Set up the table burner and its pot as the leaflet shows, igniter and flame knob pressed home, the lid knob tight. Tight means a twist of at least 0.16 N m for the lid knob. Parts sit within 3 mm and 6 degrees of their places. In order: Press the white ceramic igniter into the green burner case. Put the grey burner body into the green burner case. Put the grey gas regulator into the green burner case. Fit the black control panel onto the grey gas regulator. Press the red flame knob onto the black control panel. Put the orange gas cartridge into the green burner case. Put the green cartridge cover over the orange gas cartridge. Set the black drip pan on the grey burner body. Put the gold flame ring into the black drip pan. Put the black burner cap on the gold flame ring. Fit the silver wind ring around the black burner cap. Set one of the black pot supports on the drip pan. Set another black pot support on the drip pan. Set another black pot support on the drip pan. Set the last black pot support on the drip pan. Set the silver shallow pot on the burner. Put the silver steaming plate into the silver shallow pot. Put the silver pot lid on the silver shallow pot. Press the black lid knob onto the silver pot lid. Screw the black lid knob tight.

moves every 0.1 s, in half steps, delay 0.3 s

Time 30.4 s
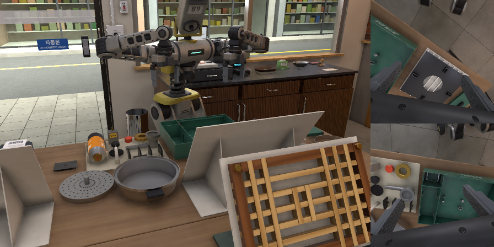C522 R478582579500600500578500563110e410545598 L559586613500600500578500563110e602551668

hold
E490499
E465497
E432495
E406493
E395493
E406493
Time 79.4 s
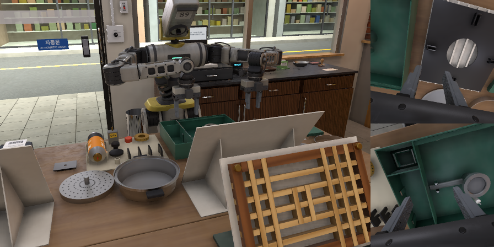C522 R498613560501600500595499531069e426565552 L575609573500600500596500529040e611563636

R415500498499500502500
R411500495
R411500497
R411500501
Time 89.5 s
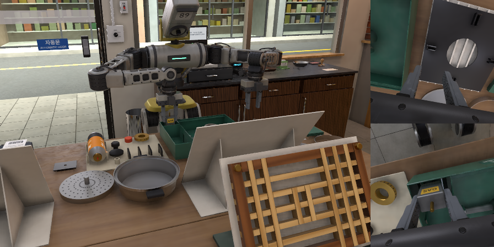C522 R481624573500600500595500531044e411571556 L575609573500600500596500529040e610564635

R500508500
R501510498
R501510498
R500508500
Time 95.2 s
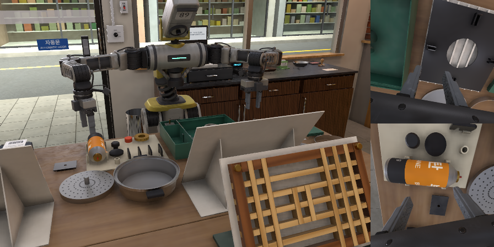C522 R403612519500600501556501417077e373563584 L575609573500600500596500529040e610564635

R448520460499532502500
R464540474499520502500
R478558484
R488564492
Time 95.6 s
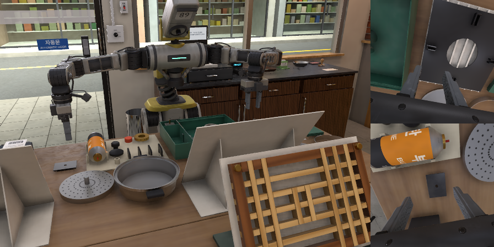C522 R388613508500600501533501406077e376563580 L575609573500600500596500529040e610564635

R497562497
R500546500
R499528502
R499512502
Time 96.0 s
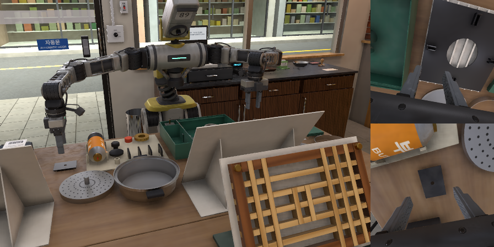C522 R384624505499600501527501404077e379567577 L575609573500600500596500529040e610564635

R500504500
hold
hold
hold
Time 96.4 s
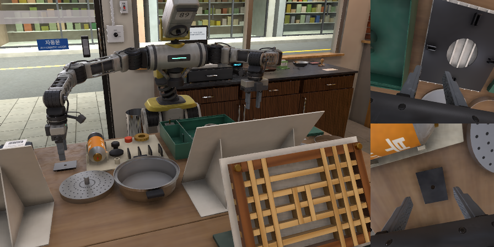C522 R383631505499600500528501404077e379569577 L575609573500600500596500529040e610564635

R500504500
R498508499501502498500
R498512499
R499512497
R501512498
R500510500
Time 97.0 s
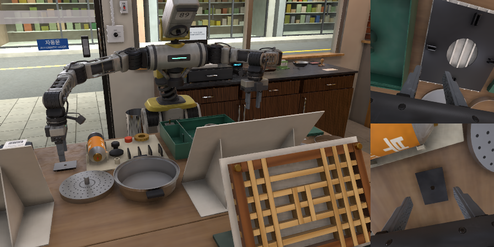C522 R383632505500600501527501404077e379569577 L575609573500600500596500529040e610564635

R500510500
R500510500498502499500
R502512501
R500512500
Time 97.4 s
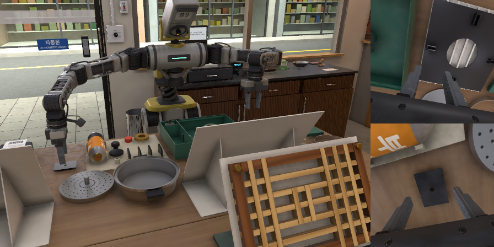C522 R383635505500600501527501404077e380570576 L575609573500600500596500529040e610564635

R501512498
R500512500
R500512500
R500512500
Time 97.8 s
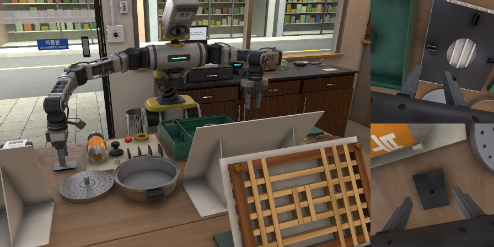C522 R383637505500600500526500403077e380571576 L575609573500600500596500529040e610564635

R500512500
R500512500
R501512503
R501510503
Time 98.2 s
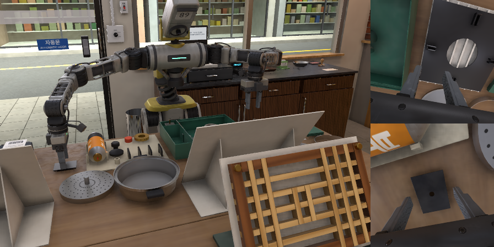C522 R383640505500600500526500403077e381572576 L575609573500600500596500529040e610564635

hold
R500502500
hold
hold
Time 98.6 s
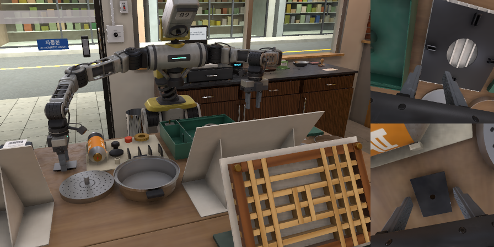C522 R383642505500600500526500403077e381572576 L575609573500600500596500529040e610564635

R500500500500500500496
hold
R500500500500500500496
hold
R500500500500500500496
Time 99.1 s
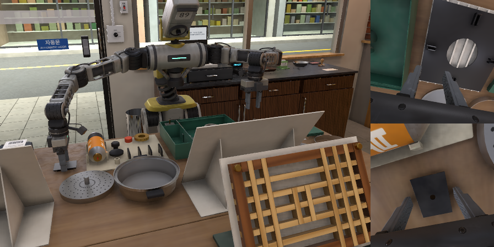C522 R384643505500600500526500403073e381572576 L575609573500600500596500529040e610564635

hold
R500500500500500500496
hold
R500500500500500500496
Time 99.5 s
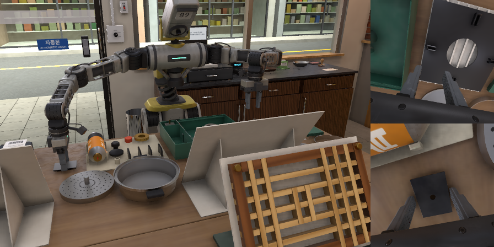C522 R384643505500600500526500403065e381572576 L575609573500600500596500529040e610564635

hold
R500500500500500500496
hold
hold
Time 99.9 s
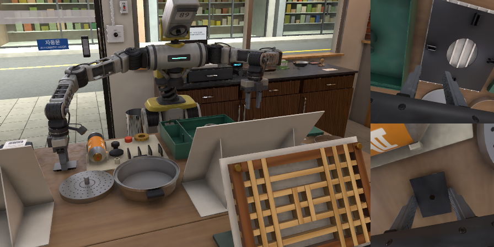C522 R384643505500600500526500403059e381572576 L575609573500600500596500529040e610564635

hold
R500486500
R501470498
R500448500
R499432502e489470507
R500418500
R503414499
